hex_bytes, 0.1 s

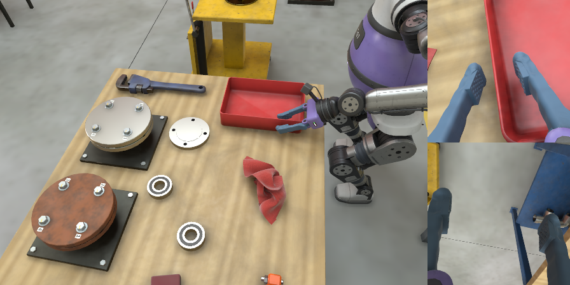R 260 608 1239, 0 100 0, -20 0 -98, 100. L 165 766 705, -83 54 17, 20 -1 98, 34. Camera 809, -5 77 64, 100 6 0

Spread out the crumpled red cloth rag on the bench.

800800800800800800000800800800800800800FF8
